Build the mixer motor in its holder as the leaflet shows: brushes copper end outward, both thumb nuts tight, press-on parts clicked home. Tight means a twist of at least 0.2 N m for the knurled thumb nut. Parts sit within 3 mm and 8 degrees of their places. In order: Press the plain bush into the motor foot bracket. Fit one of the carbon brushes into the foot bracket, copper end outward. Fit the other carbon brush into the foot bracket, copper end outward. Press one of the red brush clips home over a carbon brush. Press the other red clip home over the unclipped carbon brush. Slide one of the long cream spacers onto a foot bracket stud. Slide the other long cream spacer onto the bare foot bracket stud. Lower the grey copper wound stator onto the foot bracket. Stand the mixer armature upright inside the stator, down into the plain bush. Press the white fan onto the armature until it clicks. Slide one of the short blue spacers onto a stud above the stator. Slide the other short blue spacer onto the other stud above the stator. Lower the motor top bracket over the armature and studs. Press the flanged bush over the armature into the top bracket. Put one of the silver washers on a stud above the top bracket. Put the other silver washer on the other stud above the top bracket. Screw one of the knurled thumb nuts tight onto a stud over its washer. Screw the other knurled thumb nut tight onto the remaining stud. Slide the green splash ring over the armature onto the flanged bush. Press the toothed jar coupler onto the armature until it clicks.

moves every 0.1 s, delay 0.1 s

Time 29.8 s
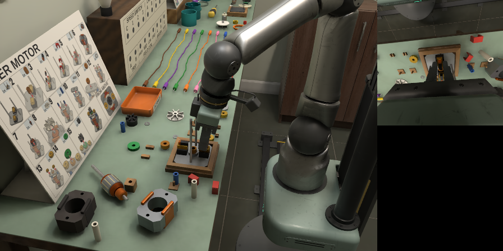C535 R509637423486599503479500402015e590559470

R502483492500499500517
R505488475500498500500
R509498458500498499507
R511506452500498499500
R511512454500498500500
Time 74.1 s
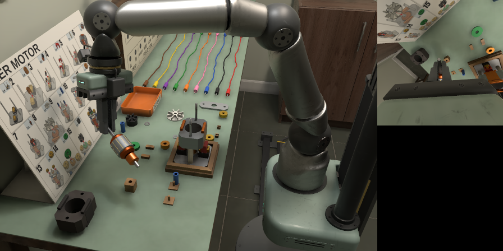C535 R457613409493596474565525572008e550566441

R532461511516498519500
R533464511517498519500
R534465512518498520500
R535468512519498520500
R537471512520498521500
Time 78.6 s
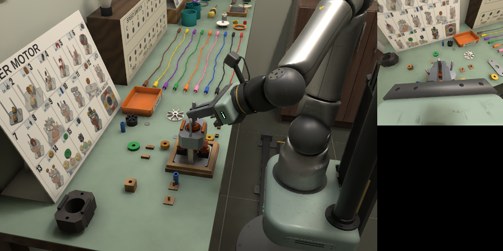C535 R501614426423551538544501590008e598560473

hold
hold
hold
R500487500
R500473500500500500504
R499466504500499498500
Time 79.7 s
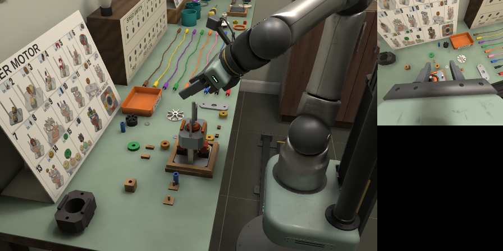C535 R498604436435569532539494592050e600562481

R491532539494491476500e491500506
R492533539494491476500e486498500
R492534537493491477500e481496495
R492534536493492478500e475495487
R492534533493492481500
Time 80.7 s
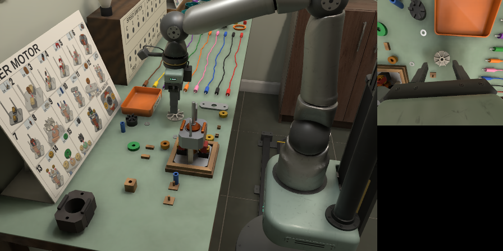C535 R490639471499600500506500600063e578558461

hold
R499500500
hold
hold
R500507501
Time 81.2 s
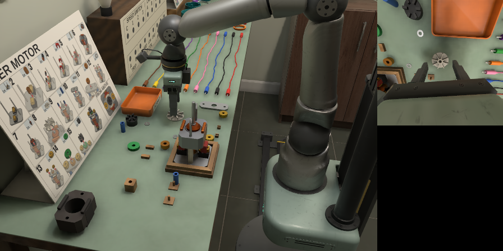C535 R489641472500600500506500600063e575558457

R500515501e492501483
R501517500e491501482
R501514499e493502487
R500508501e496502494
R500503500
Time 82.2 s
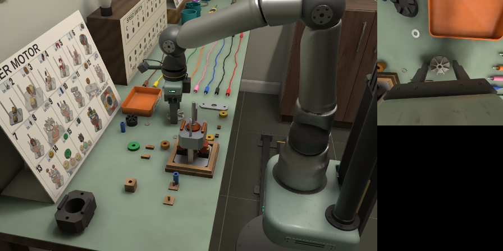C535 R490648473500600500506500600063e572559449

R500500500500500500460
R500500500500500500490
R500500500500500500490
R500500500500500500490
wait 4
R500487499500499500500
R501473496500497500500
R503462490500492500500e521497546
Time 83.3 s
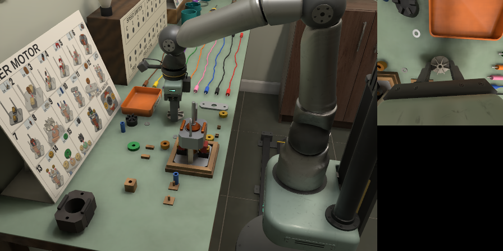C535 R489646472500600500505500600045e573559452

R505454483500486499500e520500547
R507453477500480500500
R507458471500475500500
R508463468500473499500
R509467465500471499500
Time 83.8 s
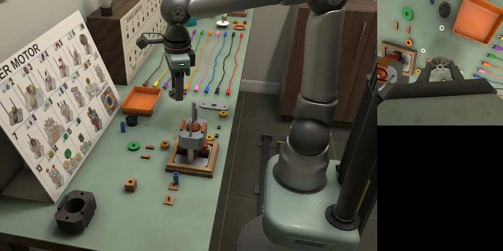C535 R492622462499600500475499597045e582559474

R510471463500469499500
R510474462500468499500e494501503
R509477461500468499500
R510480461500467500500
R510485460500467500500
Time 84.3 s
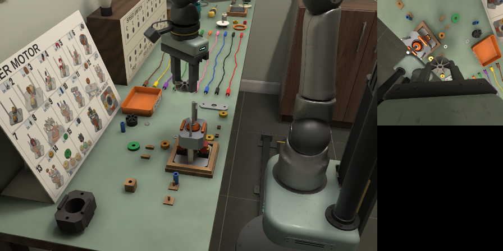C535 R498606442500600501425500566045e580560475

R510491463499468500500
R507501472499476500500e495500496
R504509483500486500500e496500499
R501507492500493500500
R501502498
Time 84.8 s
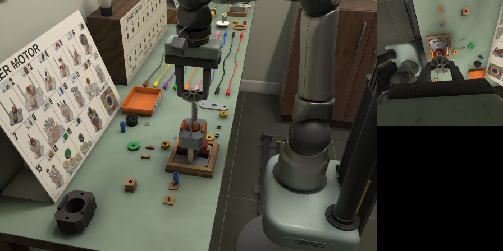C535 R502603425500600500402500521045e578559472

hold
hold
R500501500
R500503500499501500500
R500507501
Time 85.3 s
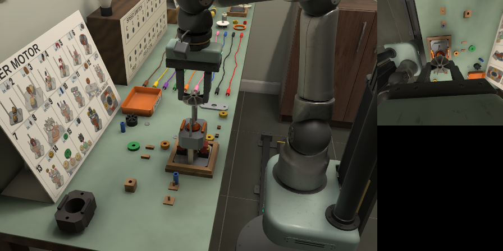C535 R502604424500600500402500519045e578559473

R500512501
R500521500
R500530500
R500528500
R500521500e498501503
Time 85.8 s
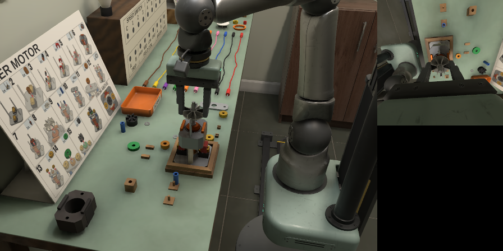C535 R502615424500600499402500520045e578559474

R500514500
R500509500
R500505500
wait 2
R500503500
R500501500500500500514
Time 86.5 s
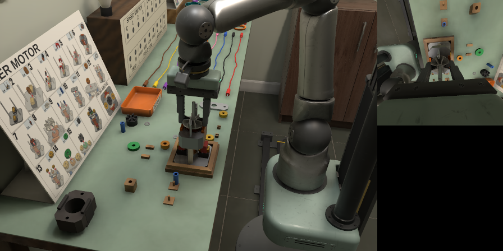C535 R502620424499600499402500520045e578560475

R500500500500500500509
hold
hold
hold
hold
R500488500
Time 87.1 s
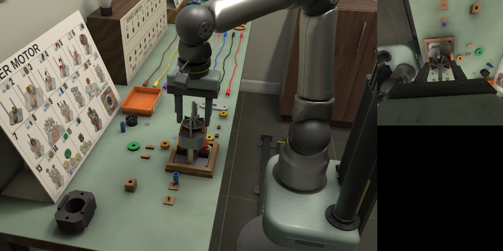C535 R502620424499600499402500520054e578560475

R500475500
R500465500
R497461501500500500491e498499492
R482472510500500499500e495497476
R465489520501500499490
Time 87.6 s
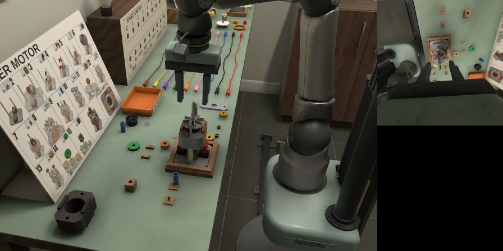C535 R501604425499600499402500520045e578559473

R462503522
R467512520e491503436
R466518520500500501491e480508447
R461525523e468513455
R458530524e459517464
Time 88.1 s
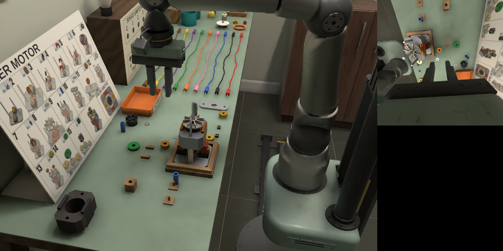C535 R481609437500600499402500520027e573560442

R457534526e455519475
R459535525e455520483
R462537523
R466537519
R477532513
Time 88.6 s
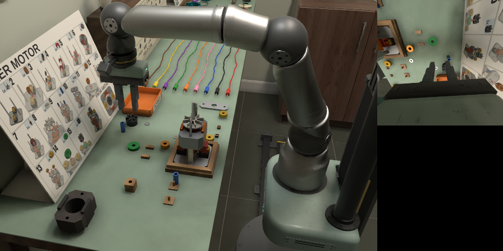C535 R459628450501600500402501520027e548571428

R488524507
R495511502
R498503500
R500500500
R500500500501500500500
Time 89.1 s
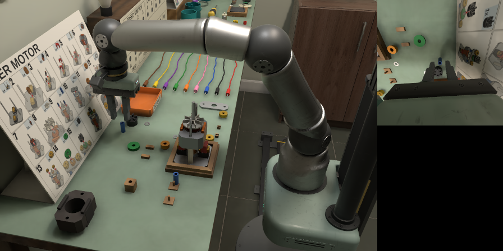C535 R453636453500600500402500520027e540575428

hold
hold
R501509500
R501518500e498503495
R500518500e497504495
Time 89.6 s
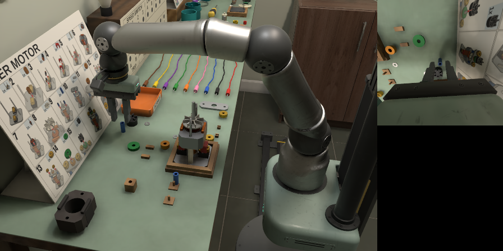C535 R454639453500600500402500520027e540575427

R500512500e498502497
R500506500
hold
hold
R500500500500500500482
hold
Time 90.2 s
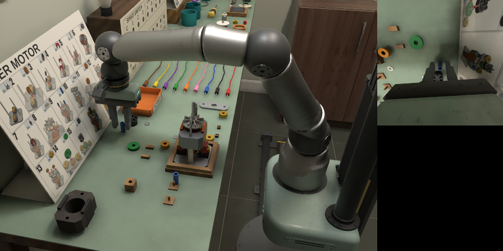C535 R454644453500600500402500520027e540576425

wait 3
R500500500500500500496
hold
hold
R504490497
R510479493
R520471484
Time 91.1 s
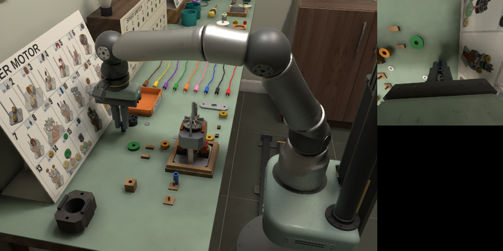C535 R454642452500600500402500520011e541576426

R529467476
R535465472e540482504
R536467471e541483507
R537468470e540483515
R538468470e538484522
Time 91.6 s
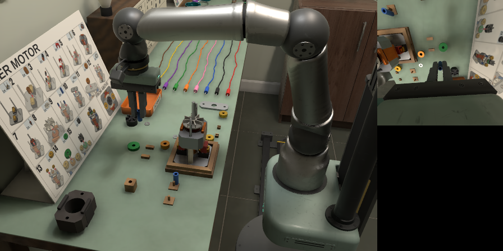C535 R470624439499600500402499520011e560566429

R539469469
R539471468
R538474469
R537478471
R529489478
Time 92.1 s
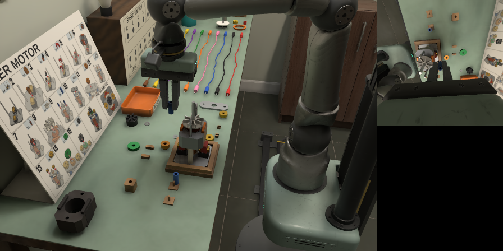C535 R491608422499600501402499520011e577558450

R519499485
R510502491
R504501497
hold
hold
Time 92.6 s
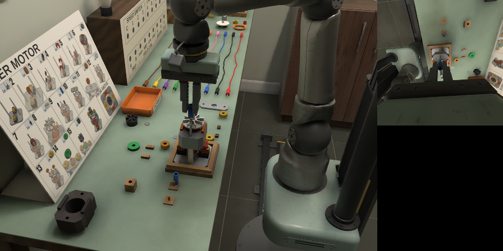C535 R501606415500600501402500520011e576558464

R499502500
R499504500
R500508500
R500513500
R500522500
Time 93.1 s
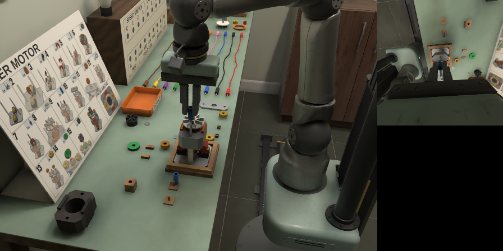C535 R501608415500600501402500520011e576558464

R500529500e498501507
R500523500e498501506
R500513500e500500502
R500506500
hold
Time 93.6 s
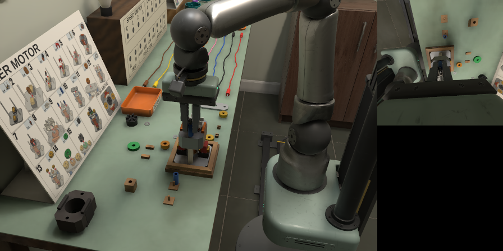C535 R501619415500600500402500520011e575559466

hold
R500500500
hold
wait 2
R500500500500500500515
R500500500500500500507
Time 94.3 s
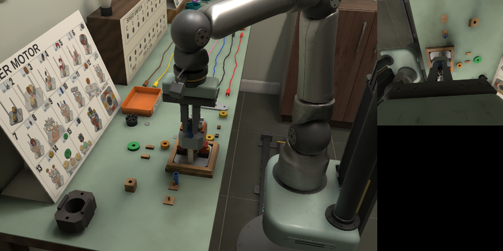C535 R501619415500600500402500520012e575559466

hold
hold
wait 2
R500489500
R499478499500499500504
R495477492499494500500
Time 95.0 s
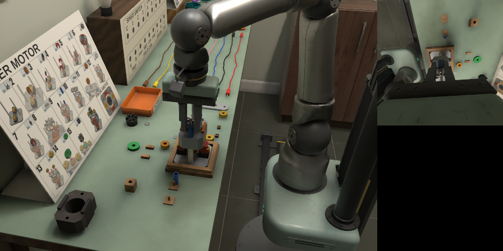C535 R501617415500600500402500520018e576559466

R490485484499488500504
R486507478500483500500
R484530477500481501500
R486545481500485501500
R490547488500489501500e497507470
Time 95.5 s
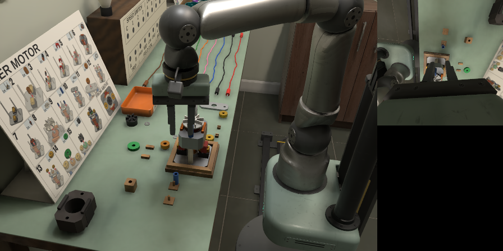C535 R495617406500600500400500496026e579559441

R495539493500494501500e498505481
R499527498
R500514500
hold
hold
